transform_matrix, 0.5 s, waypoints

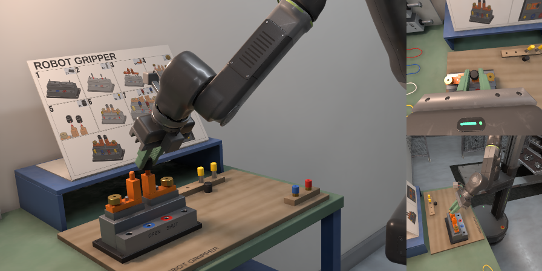R 591 297 1031, 63 -16 -76, -24 -97 0, 20. Base. Camera -28 998 1308, 55 -80 -25, -83 -55 -6
matrix: 0.740 -0.243 0.628 0.591 -0.184 -0.970 -0.158 0.297 0.647 0.001 -0.762 1.031; gripper: 0.020
base: 0.000 0.000 0.000

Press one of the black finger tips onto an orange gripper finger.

matrix: 0.740 -0.243 0.627 0.590 -0.185 -0.970 -0.157 0.296 0.646 0.001 -0.763 1.014; gripper: 0.000
base: 0.000 0.000 -0.001
